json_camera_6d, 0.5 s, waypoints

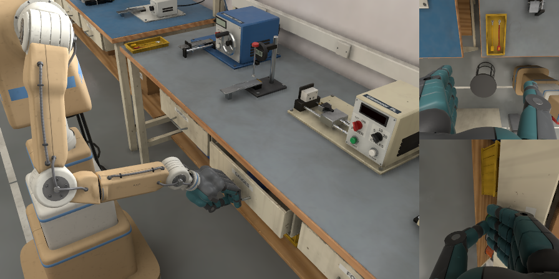R 59 194 1323, 61 37 70, 60 -80 -10, 0, tips 0 -11 180, 43 5 183, 14 5 183, -14 5 183, -43 5 183. L -477 -716 1849, 3 81 59, 52 49 -70, 156, tips 0 97 180, 43 -93 183, 14 -93 183, -14 -93 183, -43 -93 183. Camera 942, 0 -82 -58
{"right": {"position": [0.059, 0.194, 1.323], "rotation": [-0.522, -0.483, 0.703, 0.598, -0.795, -0.102], "gripper": 0.000, "thumb": [0.000, -0.011, 0.180], "index": [0.043, 0.005, 0.183], "middle": [0.014, 0.005, 0.183], "ring": [-0.014, 0.005, 0.183], "little": [-0.043, 0.005, 0.183]}, "left": {"position": [-0.477, -0.716, 1.849], "rotation": [0.856, -0.324, 0.404, 0.517, 0.495, -0.698], "gripper": 0.156, "thumb": [0.000, 0.097, 0.180], "index": [0.043, -0.093, 0.183], "middle": [0.014, -0.093, 0.183], "ring": [-0.014, -0.093, 0.183], "little": [-0.043, -0.093, 0.183]}}

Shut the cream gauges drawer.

{"right": {"position": [0.069, 0.190, 1.328], "rotation": [-0.525, -0.481, 0.702, 0.597, -0.796, -0.099], "gripper": 0.000, "thumb": [0.000, -0.011, 0.180], "index": [0.043, 0.007, 0.183], "middle": [0.014, 0.007, 0.183], "ring": [-0.014, 0.007, 0.183], "little": [-0.043, 0.007, 0.183]}, "left": {"position": [-0.477, -0.716, 1.849], "rotation": [0.856, -0.324, 0.404, 0.517, 0.495, -0.699], "gripper": 0.156, "thumb": [0.000, 0.097, 0.180], "index": [0.043, -0.093, 0.183], "middle": [0.014, -0.093, 0.183], "ring": [-0.014, -0.093, 0.183], "little": [-0.043, -0.093, 0.183]}}
